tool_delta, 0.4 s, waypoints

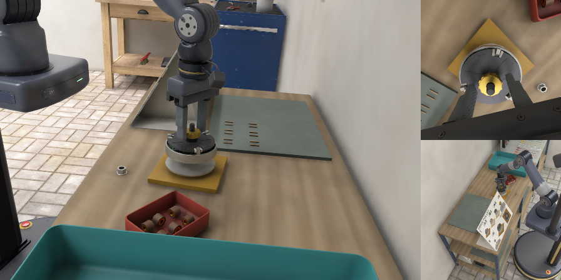R -18 338 741, 0 100 0, -66 0 -75, 50. Base. Camera 445, 3 44 90, 100 -7 0

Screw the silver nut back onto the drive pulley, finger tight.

R500499463501500499500
